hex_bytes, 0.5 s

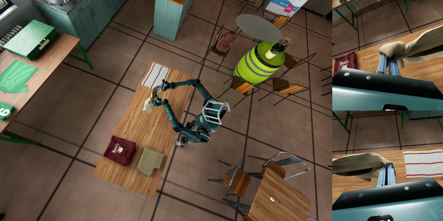R 133 1467 851, -65 71 26, 25 -12 96, 3. L 47 1467 642, -66 71 26, 65 36 67, 8. Base. Camera 2724, 14 93 35, 99 -15 0

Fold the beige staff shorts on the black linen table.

52F7768CE81576480BFA55769738CF7BB77D7FFF47800800800
